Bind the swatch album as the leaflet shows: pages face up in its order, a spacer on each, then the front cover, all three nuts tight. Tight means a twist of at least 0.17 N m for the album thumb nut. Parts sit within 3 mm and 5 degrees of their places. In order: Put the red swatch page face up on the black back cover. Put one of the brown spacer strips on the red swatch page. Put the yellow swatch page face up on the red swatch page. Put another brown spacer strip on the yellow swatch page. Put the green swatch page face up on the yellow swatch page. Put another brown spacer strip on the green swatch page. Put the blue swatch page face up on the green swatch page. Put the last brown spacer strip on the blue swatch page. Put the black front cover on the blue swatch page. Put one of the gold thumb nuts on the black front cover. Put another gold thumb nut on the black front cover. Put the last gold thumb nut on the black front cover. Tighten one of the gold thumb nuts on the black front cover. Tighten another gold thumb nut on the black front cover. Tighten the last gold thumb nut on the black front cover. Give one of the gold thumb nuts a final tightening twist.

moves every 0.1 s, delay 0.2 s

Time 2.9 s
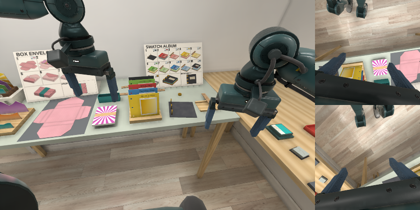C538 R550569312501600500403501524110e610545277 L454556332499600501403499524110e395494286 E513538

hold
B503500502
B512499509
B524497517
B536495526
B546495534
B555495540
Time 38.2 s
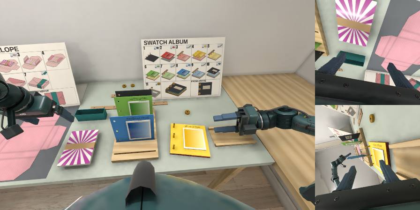C545 R555601326405531511530595496062e631550258 L409591324497595531400500492110e371511250 E495545

L481497499501495500500e496504488
L478497498500495500500e496504487
L476497497500494500500e496506486
L475498495500494499500e495509483
L474498494499494499500e495511484
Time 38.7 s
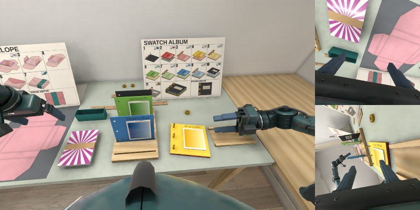C545 R555601326405531511530595496062e631550258 L400590324494595532401499485110e369513244 E495545

L474500493499494498500e495514484
R500500500 L476502493499493497500e495517484
L478505492498494495500e495520485
L481507492498495495500
L485510493498496494500e496524489
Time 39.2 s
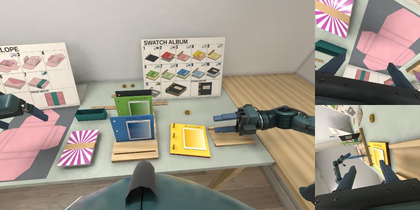C545 R555601326405531511530595496062e631550258 L386590320495595529404503472110e366522234 E495545

L490512494497497493500e497525493
L495514496497499492500e497530496
L501515499497501491500e499532500
L508515503497503490500e499532505
L513517504496505490500e501531510
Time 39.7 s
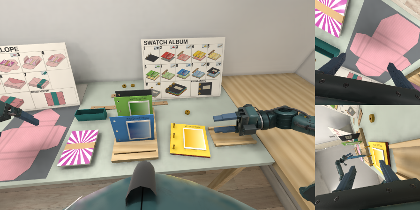C545 R555602326405531511530595496062e631550258 L380595317505597525406513467110e364533230 E495545

L519514509497508491500e502528514
L524512512497510491500e504528520
L528509515498512491500e505523525
L531506517498513492500e507521529
L532502518498515494500e508515533
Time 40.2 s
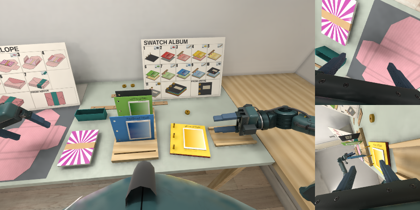C545 R555601326405531511531595496062e631550258 L390603321526595517407529479110e366551240 E495545

L534499519498518496500e510511536
L535497519500523499500e512507540
L535496519502528503500e514503542
L533493520503533506500e516497543
L531489520503536508500e519492545
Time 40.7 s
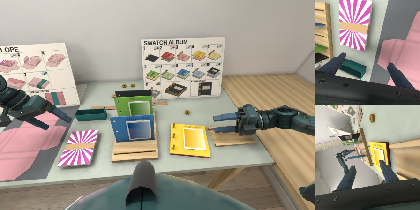C545 R555602326405531511531595496062e631550258 L405604330536593505407536505110e370556254 E495545

L528486519503536510500e521487544
L523484518503534512500e521483539
L519480518503533513500e522479536
L516477517503532514500e523476534
L513475515502529514500e522473529
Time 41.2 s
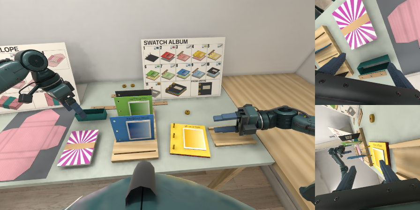C545 R555601326405531511531595496062e631550258 L422597341517598491427519566110e383549280 E495545

L509474514501526515500e521472524
L507472513500524515500e521472522
L505472512500521514500e520473517
L504472511500518513500e519473514
L502474509499515513500e517477510
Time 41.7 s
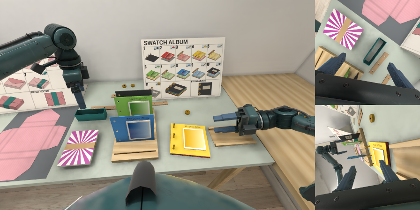C545 R555602326405531511531595496062e631550258 L427585348489599491461504592110e392538291 E495545

L501475507499513512500e516479509
L500478506499511511500e513482506
L500482505500508509500e511484504
L500485504500506507500e509487503
L500489502500504505500e506491502
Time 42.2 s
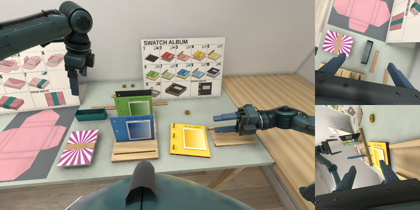C545 R555602326405531511531595496062e631550258 L428570353464593497489499599110e402525297 E495545

L500493501500502503500
hold
hold
L500500500
hold
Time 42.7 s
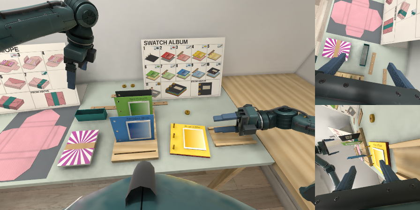C545 R555602326405531511530595496062e631550258 L428566354458591499494499600110e403522297 E495545

L500500500500501500460
L500505502500501500460e501498500
L500512504500500500460e503496501
L499525508499499500460e507496503
L498537513500500500460e509505507
L497549518500500500460e510519509
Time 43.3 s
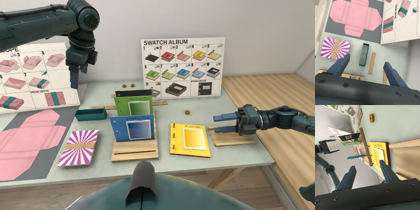C545 R555601326405531511530595496062e631550258 L428569355458591499495499600084e404521297 E495545

L497556521500500500463e513528511
L496559522e517531512
L497558522e520535512
L499554517
L501546511
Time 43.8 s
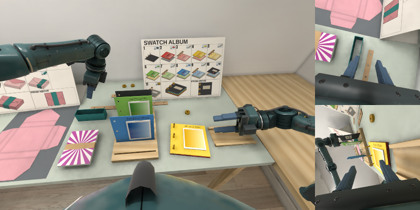C545 R555601326405531511531595496062e631550258 L426596365458591498494500600039e411531302 E495545

L501533505
L500521502
L500511501
L500504500
hold
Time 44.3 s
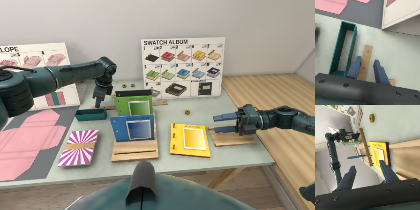C545 R555601326405531511531595496062e631550258 L427615369458591498494500600034e419544305 E495545

hold
L503503500
L505506499500501500500
L505510499
L503511499
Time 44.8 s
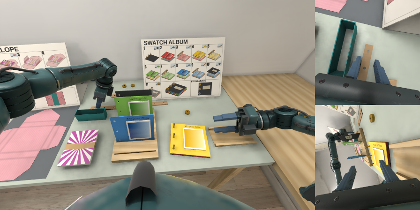C545 R555601326405531511531595496062e631550258 L427616369458591498494499600034e419545305 E495545

L501509499
L500506500
hold
L501501500
hold
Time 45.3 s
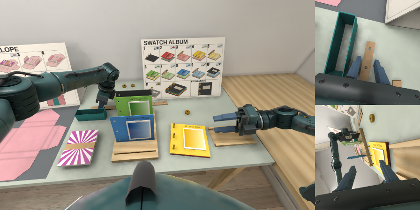C545 R555601326405531511530595496062e631550258 L428620369458591499495499600034e420547306 E495545

L500500500500500500466
hold
hold
hold
hold
hold
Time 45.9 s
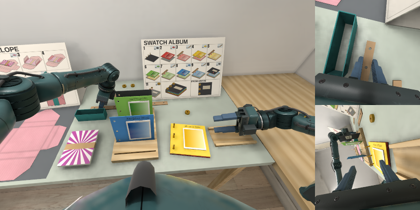C545 R555601326405531511530595496062e631550258 L428620369458591499495499600023e420547306 E495545

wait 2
L500492499
L500482499
L500468500
L500459500e492475498
L499451500
L500447500
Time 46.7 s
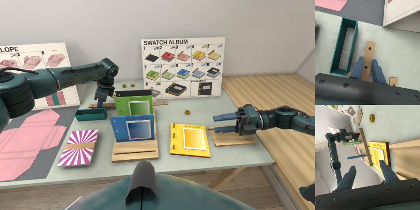C545 R555601326405531511530595496062e631550258 L428611369458591499495499600023e417541305 E495545

L501446500500500500500
L503448499500501500500
L510457495500506500500
L520466492500512500500e498478496
L534478486500519500500
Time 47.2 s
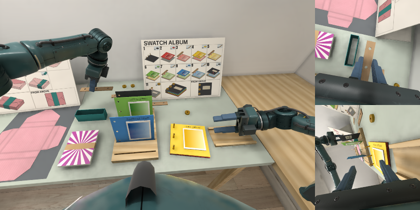C545 R555602326405531511530595496062e631550258 L429585368458591500497499600023e414528304 E495545

L545488481499526500500
L551495477499530500500
L556498476500532500500
L558500475500532500500e509493502
L560502476499533500500e515493504
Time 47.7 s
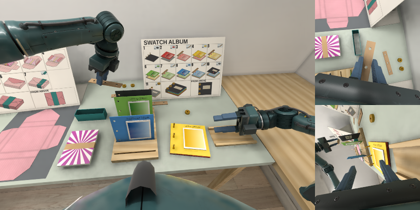C545 R555601326405531511530595496062e631550258 L447575361461591515533499594023e414522302 E495545

L560501476499533500500
L560499476500533500500
L560499474500533499500
L560500472499533499500
L560501472499533500500e527497505
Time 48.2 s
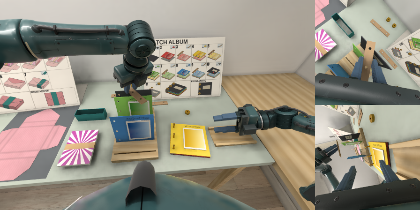C545 R555601326405531511530595496062e631550258 L482575346477590536584500554023e424519305 E495545

L559501473500532500500
L553507475500529500500
L543517479500524499500
L529530487500516499500
L516541494500509499500
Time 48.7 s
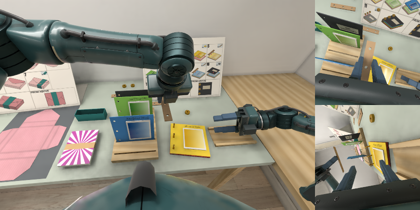C545 R555601326405531511530595496062e631550258 L509577333497591542600500506023e436519307 E495545

L506549498500504500500
L501551499
L500544500e504522502
L499533501e503516501
L499521501e502510501
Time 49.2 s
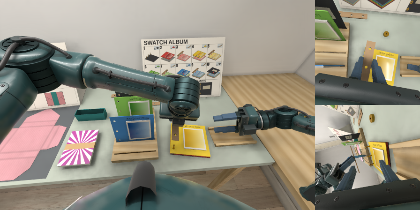C545 R555601326405531511531595496062e631550258 L518600329505591542599500489023e442533309 E495545

L500511500e501504499
Le501501500
hold
hold
hold
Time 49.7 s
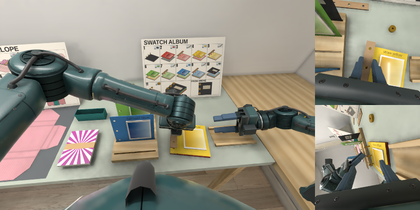C545 R555601326405531511530595496062e631550258 L518608329505591542599500489023e443536309 E495545

L500501500
L500502499
L501503497
L502505497
L501506498
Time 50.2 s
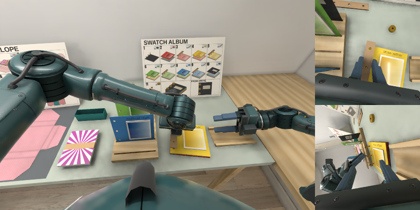C545 R555601326405531511531595496062e631550258 L518608329505591542599500489023e443536309 E495545

L501506499
L500504499
L500503500
hold
hold
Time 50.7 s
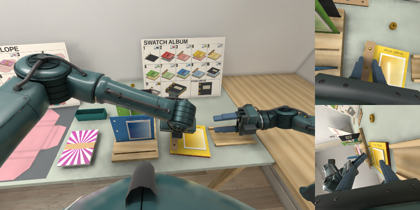C545 R555601326405531511530595496062e631550258 L518611328505591542599500489023e444538309 E495545

hold
L499502500
L499505501
L499510501
L500513500
L500512499
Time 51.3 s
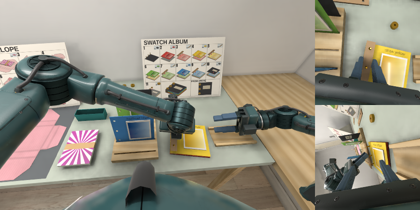C545 R555601326405531511530595496062e631550258 L518613328505591542599500489023e444538309 E495545

L501511499499501500515
L501504500499501499511
L500501500500500500500
hold
L500500500
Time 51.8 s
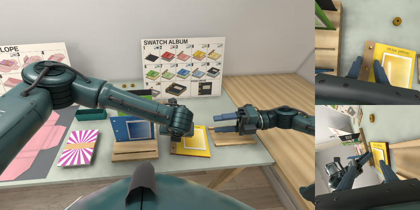C545 R555601326405531511530595496062e631550258 L518617328506591541599499488034e444541309 E495545

hold
hold
R496499502503498500500 L500493498
R491498505508496500474 L500485497
R481497510515492499500 L500474496
R473496513522488499500 L499464495
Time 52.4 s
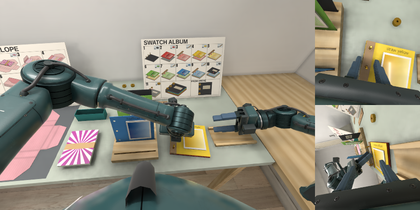C545 R554601326405530510531595500062e630550259 L518615327505591541599500489034e444541309 E495545

R464495517529484499500 L499456497
R458494520533481499500 L499450499
R456494521535480498500e475522537 L499448500
R456494521535481498500e473517537 L499448501
R457495521536481499500e470514537 L496452500
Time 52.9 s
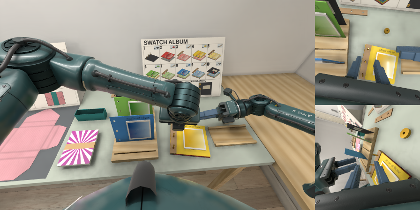C545 R538599335405530499526583550036e624560270 L518594326505591542599499489034e441530309 E495545

R457495521535481499500 L490459499
R458494521533483500500 L477472499499499500500
R459493518530486503500 L465484499498498500500
R463495513522491510500 L453497500498498500500e454497491
R466497508514496517500 L445506501498498500500
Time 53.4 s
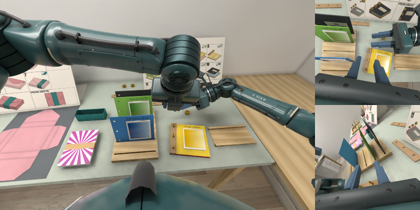C545 R513596347407536488499531595036e605569292 L509573326505591540599499490034e431518306 E495545

R473499503505501522500 L442511505498498500500
R479499500500504523500 L443512510498498501500
R486500499499504518500 L443512515498497501500
R492500500499503511500 L443512518498497501500
R496500500499502506500 L441511517498498501500
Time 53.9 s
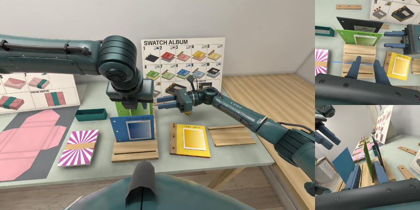C545 R500595349401505491492517598036e593583291 L480578330503593538600499494034e403523297 E495545

L440510513498498501500e459508467
R500499500500500500500 L440510508498498500500e462508464
L440511504498497500500e463509461
R500500500 L441512498498498501500
L442512493498498501500
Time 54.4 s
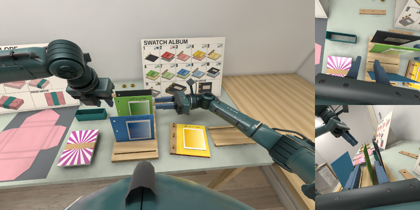C545 R499595349400500492492517598036e592585290 L452583336502594535600499497034e385527284 E495545

L442511487498498501500
L443511481498497501500
L450511480
L459510482499498500500
R500500500 L471507487
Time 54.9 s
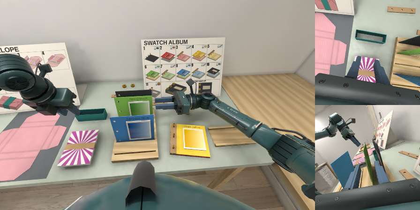C545 R499595349400500492492517598036e592585290 L421589330499595531600500501034e370533261 E495545

L483504491499499501500
L492501496
L498500499
hold
hold
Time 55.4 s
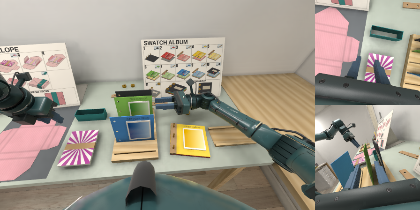C545 R499595349400500492492518598036e592585290 L410592325498595530600501503034e366535247 E495545

R494499497503500500500
R488499494505500500484
R481499493504500501500
R479499495
R482500497501500500500
R488500499
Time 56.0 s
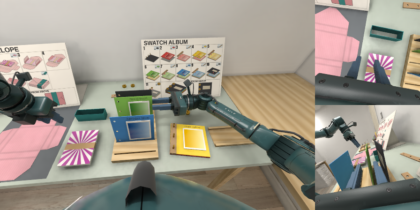C545 R495595348400500492492513599026e591586290 L410592325498595530600501503034e366535248 E495545

R494500500
hold
hold
R500500500500500500480
hold
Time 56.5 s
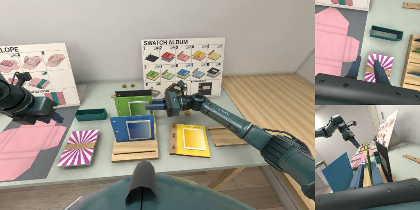C545 R489595347400500492492512599020e588587291 L410592325498595530600501503034e366535248 E495545

hold
hold
hold
hold
hold
hold
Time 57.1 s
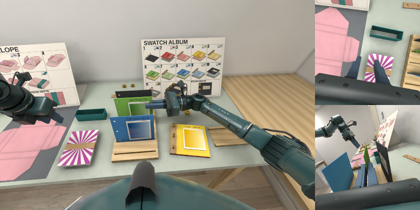C545 R489595347400500492492512599005e588587291 L410592325498595530600501503034e366535248 E495545

R500496501
R500491502
R503482503
R507477505
R520476506
R533480506
R544485505
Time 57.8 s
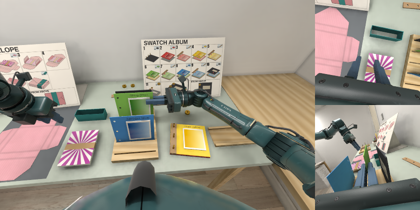C545 R490589348400500492492512599005e590585292 L410592325498595530600501503034e366535248 E495545

R549491503
R554495504499500500500e526488488
R556499504498500500500e525487488
R550502501493501500500
R540506497486502499500
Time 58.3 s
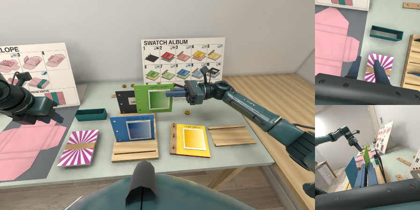C545 R516581351400500493493513599005e604577286 L410592325498595530600501503034e366535248 E495545

R530509491477504497500
R522511485470506496500
R517514481466507496500
R515515480464508496500
R514515480463508495500
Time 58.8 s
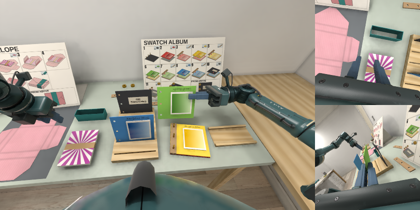C545 R532585347400502498499542591005e614573278 L410591325498595530600501503034e366535248 E495545

R513516479462507495500
R513515479463507496500
R513516479463508496500
R513516479466507495500
R511516480469506496500
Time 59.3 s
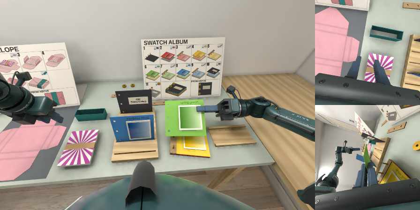C545 R540592336401512508514589544005e624564267 L410591325498595530600501503034e366535248 E495545

R508516487479504497500
R505516493488502499500
R502513498
R500508500499500500500
R500504500
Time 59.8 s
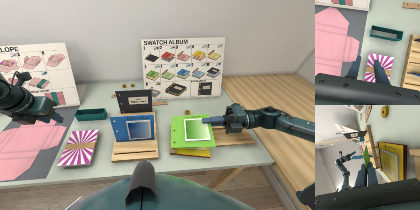C545 R545601328403521510521598499005e628558262 L410591325498595530600501503034e366535248 E495545

hold
hold
hold
R500502501499501500500
R499504501499501501500
R499505501
